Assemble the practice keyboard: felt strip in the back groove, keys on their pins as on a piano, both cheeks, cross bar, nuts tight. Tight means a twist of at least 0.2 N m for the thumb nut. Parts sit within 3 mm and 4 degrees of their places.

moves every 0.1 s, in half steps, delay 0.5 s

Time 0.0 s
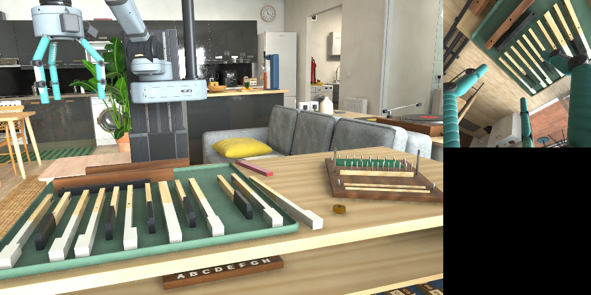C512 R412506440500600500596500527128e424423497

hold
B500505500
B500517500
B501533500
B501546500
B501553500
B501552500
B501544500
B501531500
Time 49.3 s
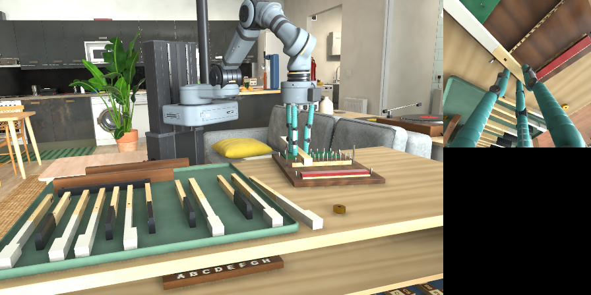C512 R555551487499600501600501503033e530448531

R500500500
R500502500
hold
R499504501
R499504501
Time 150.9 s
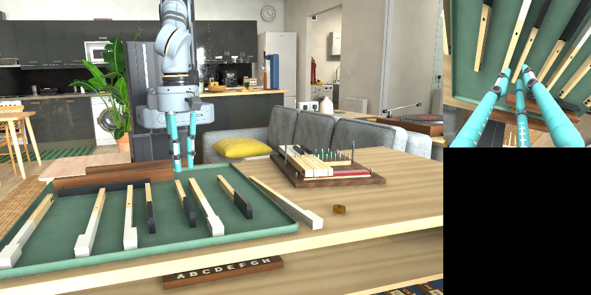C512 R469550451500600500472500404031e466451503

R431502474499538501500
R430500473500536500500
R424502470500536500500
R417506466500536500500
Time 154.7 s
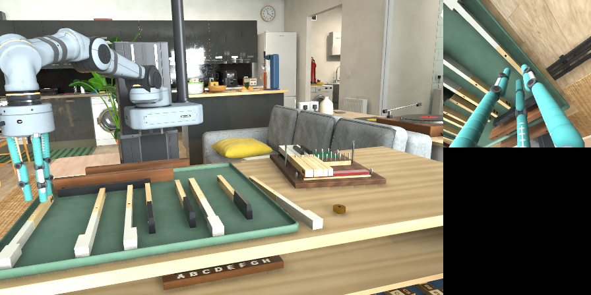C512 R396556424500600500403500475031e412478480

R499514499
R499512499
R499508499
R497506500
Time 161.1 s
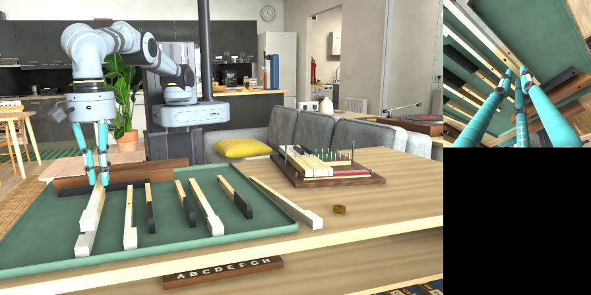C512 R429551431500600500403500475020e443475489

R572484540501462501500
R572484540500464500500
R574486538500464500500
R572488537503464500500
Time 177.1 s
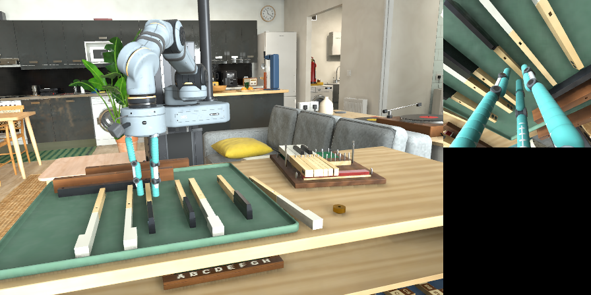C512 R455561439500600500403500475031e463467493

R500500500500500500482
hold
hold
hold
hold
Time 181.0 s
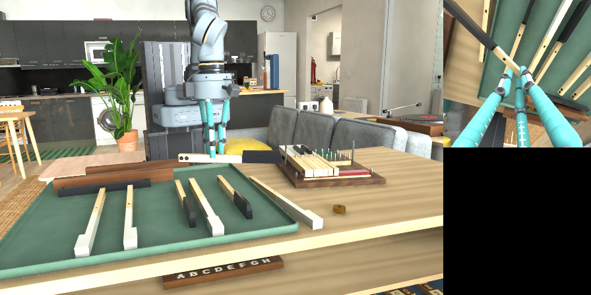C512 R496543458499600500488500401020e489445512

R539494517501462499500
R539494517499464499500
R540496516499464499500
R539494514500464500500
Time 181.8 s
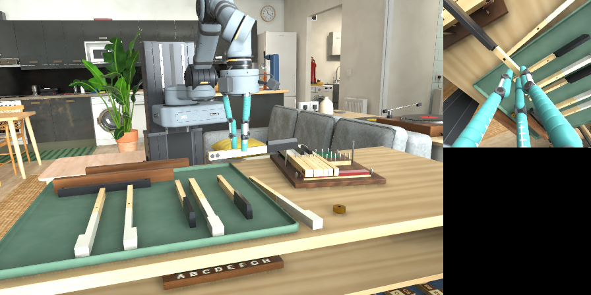C512 R515541465500600499544499410020e498444517

R542496514500462500500
R549496518500464500500
R557498521500464500500
R570498524500464500500
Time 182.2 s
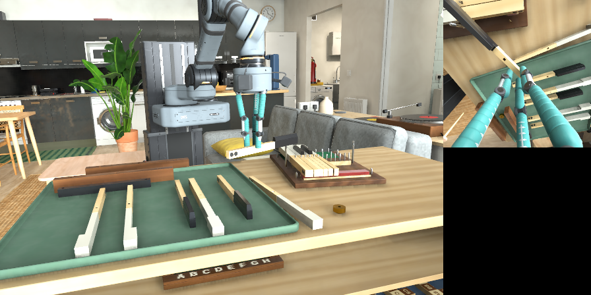C512 R523540468500600499567500426020e502444519

R583500531500464500500
R587500532499466499500
R589500531499466499500
R587500529501466499500
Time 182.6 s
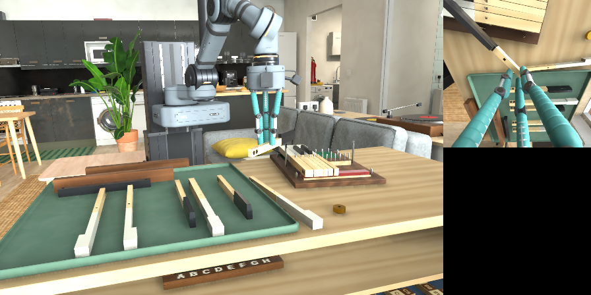C512 R532540471500600500583500445020e505444520

R586500531501464499500
R587498529500464500500
R583498528499468499500
R559508516499480499500
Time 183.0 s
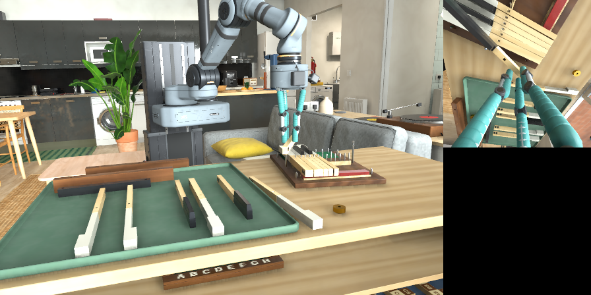C512 R549540477500600500595500470020e515448522

R528520502
R510526495
R503528497
R500528500
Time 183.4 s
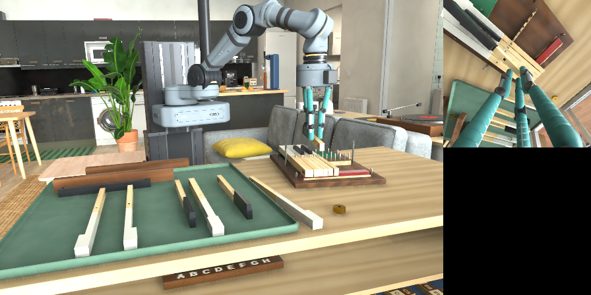C512 R570539484499600500600501499020e530458525

R500528500
R500522500
R500514500
hold
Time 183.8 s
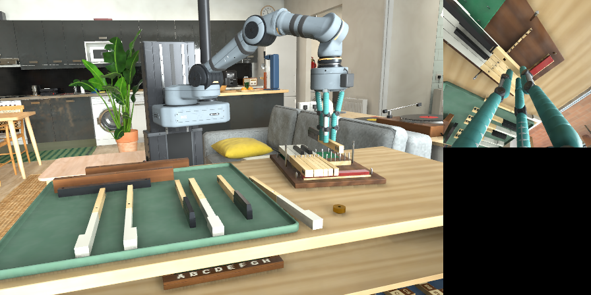C512 R577544485500600500600500505020e533463524

R499500501
hold
hold
R500502497
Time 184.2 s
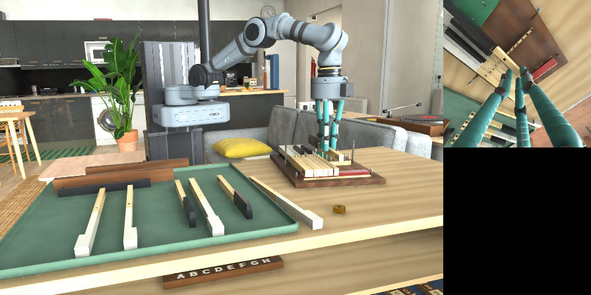C512 R577549485500600500600500505020e533464524

hold
hold
R500502500
R500504500
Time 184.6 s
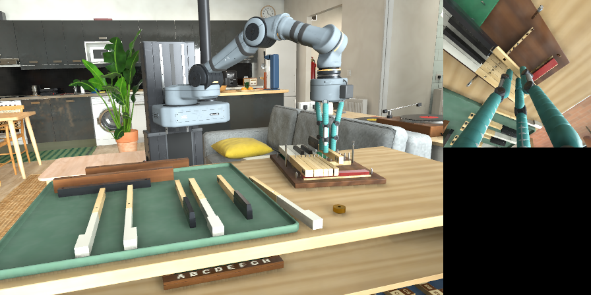C512 R576550485500600500600500505020e533463524

R500506500
R499506501
R499506501
R500506500
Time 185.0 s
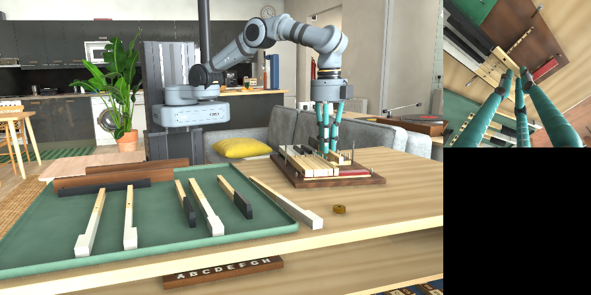C512 R576550485500600500600500505020e533464524

hold
R500502500
R500502500
hold
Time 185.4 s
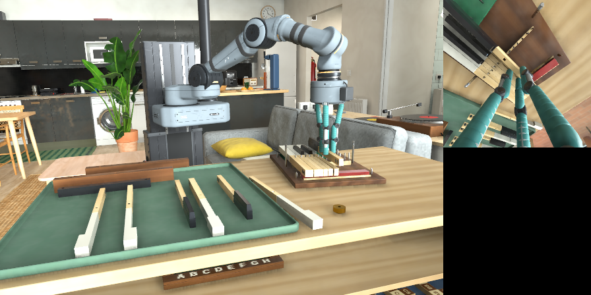C512 R576551485500600500600500505020e533464524

hold
hold
hold
R500502500497500500500
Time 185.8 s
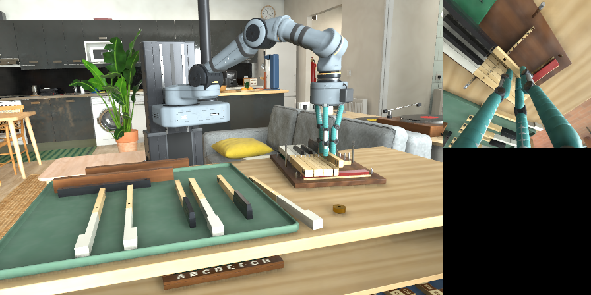C512 R576552485500600500600500505020e534464524

hold
R499504501494500500500
R497506503494500500500
R500504503
R500504503499500501500
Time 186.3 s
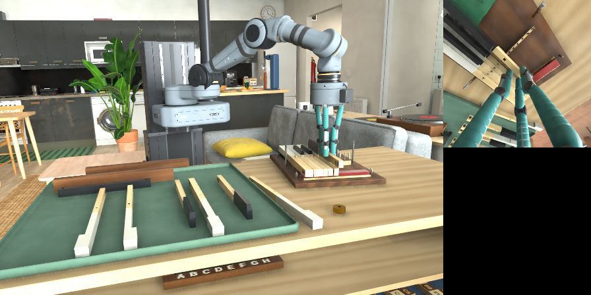C512 R576553485500600499600500505020e534464524

R500504500
R500504500
R500504500
R500504500
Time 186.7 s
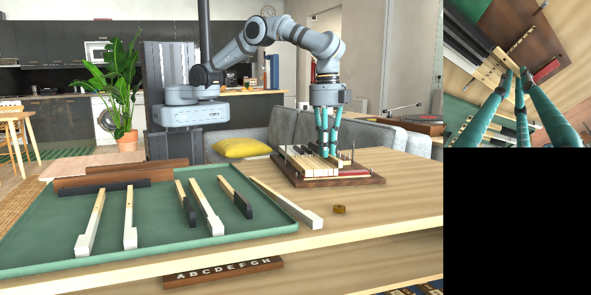C512 R576554486500600496600500505020e534462525

R503504500
R503504500
R500504500
R500502500499500499500
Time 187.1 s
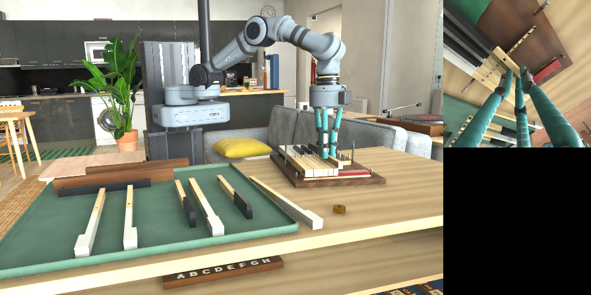C512 R576555486500600495600501505020e534462526

hold
hold
hold
R500500500500500500515
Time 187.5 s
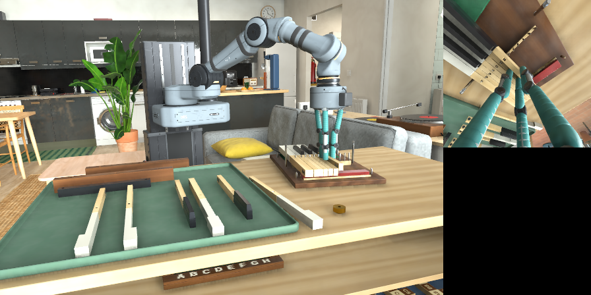C512 R577556486499600495600501505020e534463525

R500500500500500500511
hold
hold
hold
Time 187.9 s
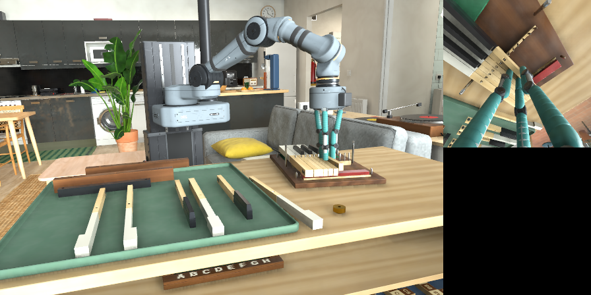C512 R577556486500600495600500505020e534463526

hold
R500496500
R500490500
R494482497500502500500
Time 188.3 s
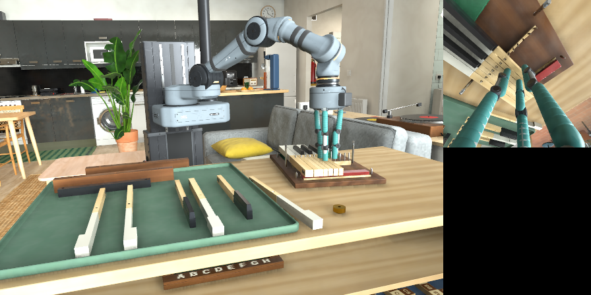C512 R577556486500600495600500505031e534463526

R483480495501506499500
R453484486503518500500
R424488476504530501500
R408488472506534500500
R409488475504534498500
R407488474504534498500
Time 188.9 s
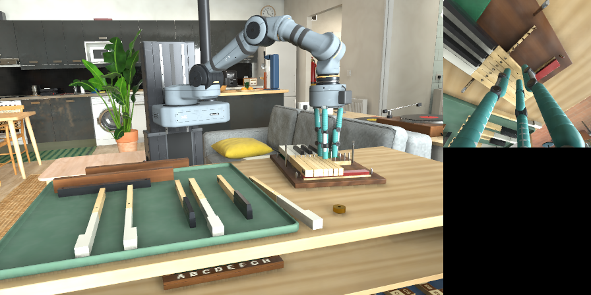C512 R576553485500600495600500504031e533460526

R413490473506534500500
R423494472504536501500
R435498475501538501500
R445498479501538501500
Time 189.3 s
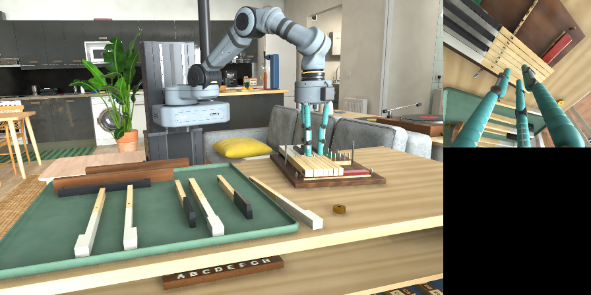C512 R562551481500600497599500486031e525454523

R450500481501538501500
R450502478499538501500
R451504476499538501500
R451502479500538500500
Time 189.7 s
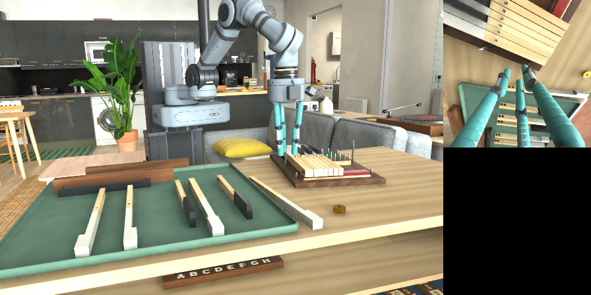C512 R543548476501600500592499460031e513449519

R451500482500538500500
R450500481500536500500
R447500478501536501500
R448500479501538501500
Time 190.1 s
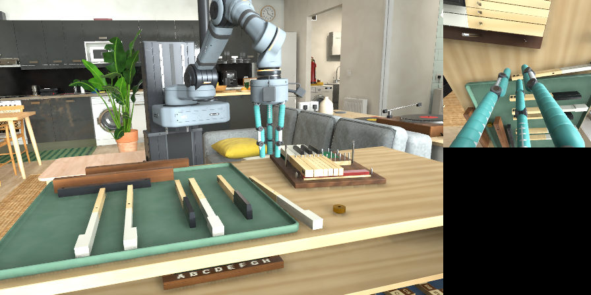C512 R530549471500600500574500432031e505447516

R450502481500538500500
R453502483499538501500
R451502482499538501500
R453502480500538500500
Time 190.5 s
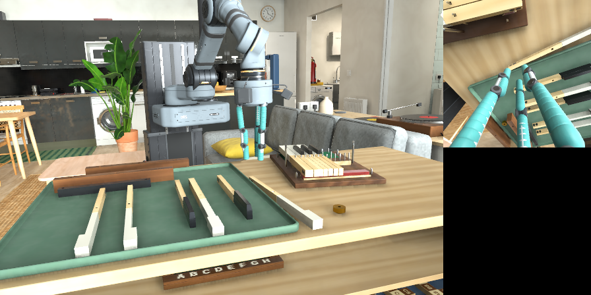C512 R520549467501600500555500416031e500446515

R450502481500538500500
R450500481500536500500
R451500479500536500500
R451500479500538500500
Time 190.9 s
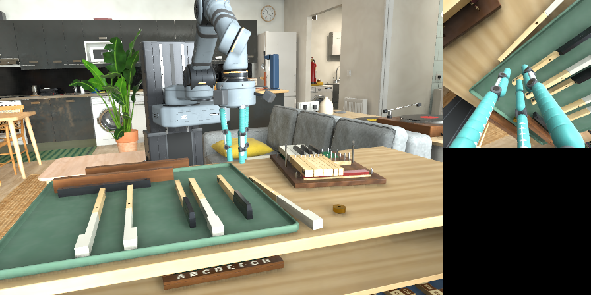C512 R508549462500600500524500403031e493447512

R451502482499538501500
R453502480499538501500
R451502479500538500500
R451502479500538500500
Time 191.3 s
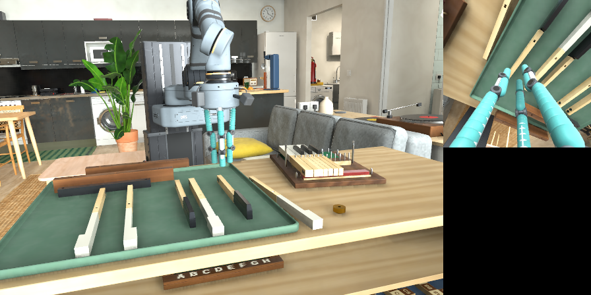C512 R498549459501600500499500400031e488447510

R451500479500538500500
R453500480500538500500
R451502479500538500500
R450504478500536500500
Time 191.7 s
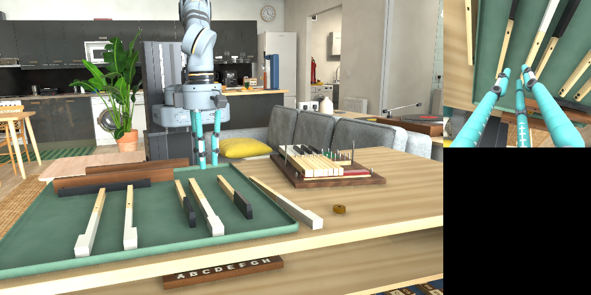C512 R486550454501600500467500406031e481449506

R445504476499538501500
R441506475499538501500
R438508473500536500500
R434510468500538500500
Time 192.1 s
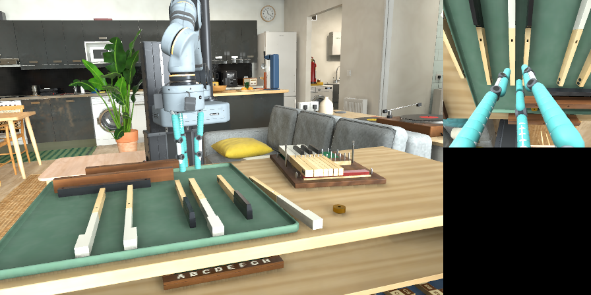C512 R476550450501600500444500417031e476451504

R434510466500538500500
R436510465500538500500
R441510470499536501500
R457514479499526501500
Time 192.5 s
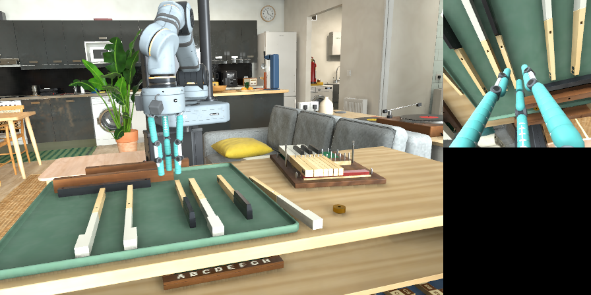C512 R465551445500600500422500437031e469455500

R476514488499514501500
R490514493497506500500
R497510497
R500506500500500500500
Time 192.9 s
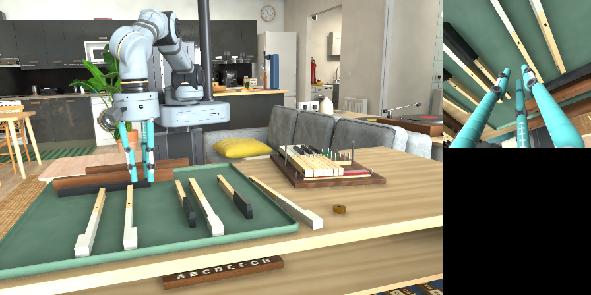C512 R448553438500600501406501465031e457465493

hold
hold
hold
R501504499
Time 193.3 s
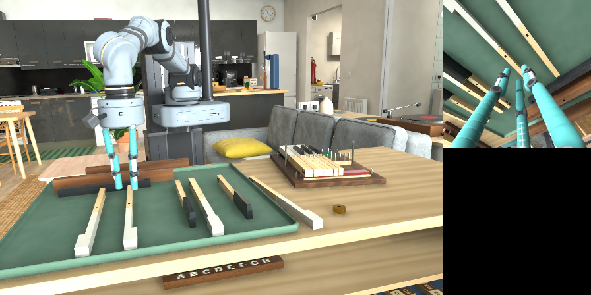C512 R443556436500600500403500475031e455467492

R503508500
R503512500
R503516500
R503516500
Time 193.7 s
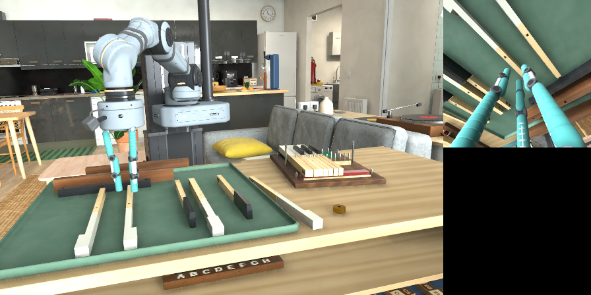C512 R443557436500600500403500475031e455468492

R503514500
R501514501
R500512500
R500508500
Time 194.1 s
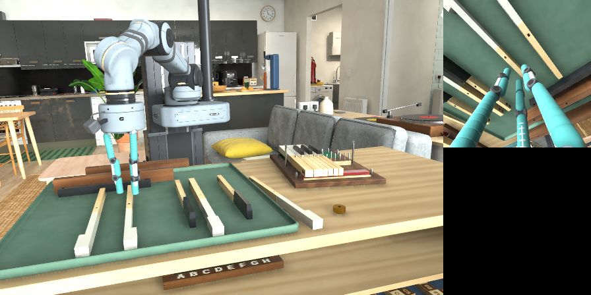C512 R444559435500600500403500475031e455469491

R501504499
R500502500
hold
hold
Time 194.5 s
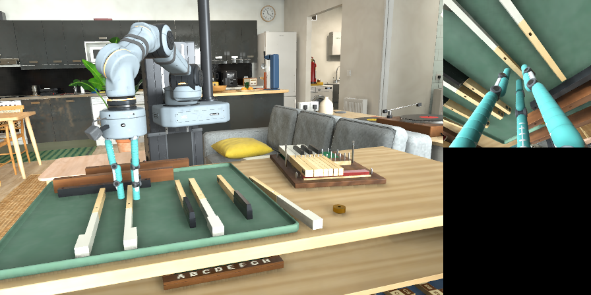C512 R444562436500600500403500475031e455470491

hold
R500500500501502501482
hold
R500500500500500500500
hold
